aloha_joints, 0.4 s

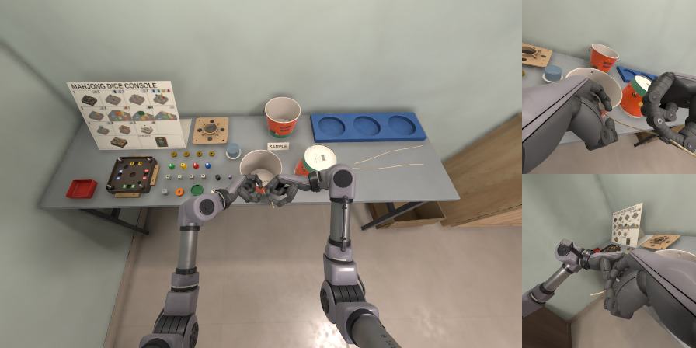R joints 18 -3 104 69 -106 9, 435 -29 1011, -61 62 -49, 71 71 1, 0, tips 14 42 109, 21 50 110, 5 45 64, -12 42 57, -28 40 52. L joints 5 -2 97 -135 64 -162, 493 -2 957, -5 -83 -55, -99 -1 12, 5, tips 16 -32 109, 22 -60 109, 5 -44 74, -11 -40 66, -27 -38 59. Torso joints 502. Base. Head 0 62. Camera 224 0 1596, 47 0 -88, 0 -100 0
[0.085, -0.038, 1.696, -2.358, 1.123, -2.834, 0.05, 0.016, -0.032, 0.109, 0.022, -0.060, 0.109, 0.005, -0.044, 0.074, -0.011, -0.040, 0.066, -0.027, -0.038, 0.059, 0.316, -0.048, 1.811, 1.208, -1.843, 0.160, 0.00, 0.014, 0.042, 0.109, 0.021, 0.050, 0.110, 0.005, 0.045, 0.064, -0.012, 0.042, 0.057, -0.028, 0.040, 0.052, 0.502, 0.000, 0.000, 0.000, 0.001, 1.083]

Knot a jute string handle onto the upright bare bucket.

[0.044, -0.087, 1.664, -2.350, 1.044, -2.867, 0.05, 0.016, -0.032, 0.108, 0.022, -0.061, 0.109, 0.005, -0.044, 0.074, -0.011, -0.040, 0.066, -0.027, -0.038, 0.059, 0.315, -0.049, 1.811, 1.207, -1.843, 0.160, 0.00, 0.016, 0.048, 0.106, 0.020, 0.044, 0.107, 0.005, 0.045, 0.064, -0.012, 0.042, 0.057, -0.027, 0.040, 0.052, 0.502, 0.000, 0.000, 0.000, 0.002, 1.083]
